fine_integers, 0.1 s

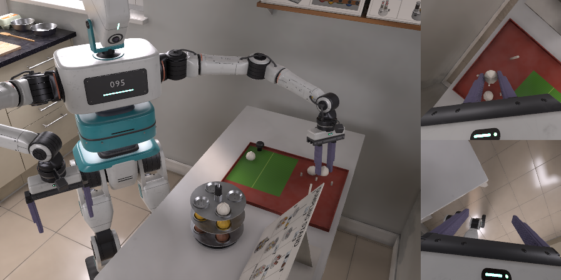R 408 -251 938, 0 0 -100, 1 -100 0, 128. L 486 643 878, 21 -2 -98, -8 -100 0, 39. Base. Camera 1292 -236 1758, -74 37 -56, 44 90 2
40848,-25097,93832,-31409,-127,31,12800,48642,64326,87802,31145,-1253,3341,3896,0,0,0

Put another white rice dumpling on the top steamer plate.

40847,-25097,93835,-31407,-129,27,12800,48421,62795,91159,31119,-1316,3266,3728,-24,0,0
